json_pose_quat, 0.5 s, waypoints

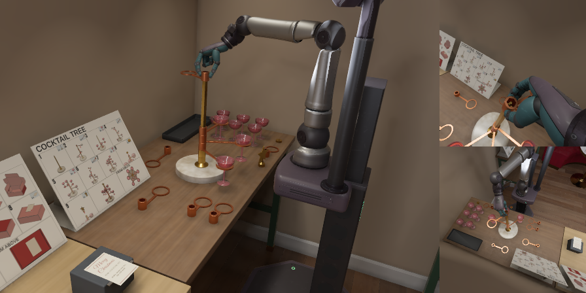R 505 5 426, 0 33 -94, 98 18 6, 23, tips 15 26 124, 23 64 125, 6 65 125, -10 43 56, -22 42 51. Base. Camera -151 1326 775, 37 -84 -41, -90 -42 6
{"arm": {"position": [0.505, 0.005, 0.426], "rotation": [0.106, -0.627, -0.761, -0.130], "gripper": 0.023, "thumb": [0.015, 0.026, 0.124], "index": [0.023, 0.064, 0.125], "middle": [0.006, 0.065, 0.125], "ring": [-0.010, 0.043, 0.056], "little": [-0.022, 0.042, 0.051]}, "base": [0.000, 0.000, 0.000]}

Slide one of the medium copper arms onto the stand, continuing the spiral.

{"arm": {"position": [0.505, 0.005, 0.294], "rotation": [0.193, -0.614, -0.739, -0.201], "gripper": 0.009, "thumb": [0.018, 0.055, 0.114], "index": [0.021, 0.048, 0.119], "middle": [0.006, 0.048, 0.116], "little": [-0.022, 0.042, 0.050]}}
